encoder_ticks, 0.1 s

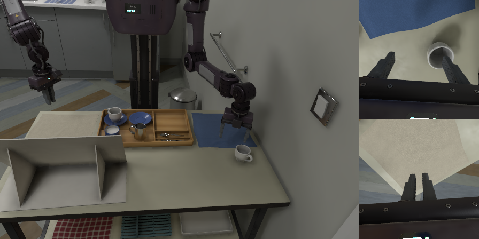R joints 90 93 -121 124 -64 -16 56, 286 -377 163, 0 0 -100, 87 -49 0, 11. L joints 4 3 19 93 10 -97 -49, 447 375 101, 0 0 -100, 34 94 0, 88. Torso joints 900. Base. Camera 1239 42 758, -81 11 -58, 8 99 7
3074,3107,676,3457,1322,1861,2687,11,2095,2077,2267,3102,2165,939,1488,88,900,0,0,2048

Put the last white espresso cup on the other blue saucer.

3074,3107,676,3457,1321,1861,2687,11,2136,2095,2290,3044,2173,952,1502,88,900,0,0,2048
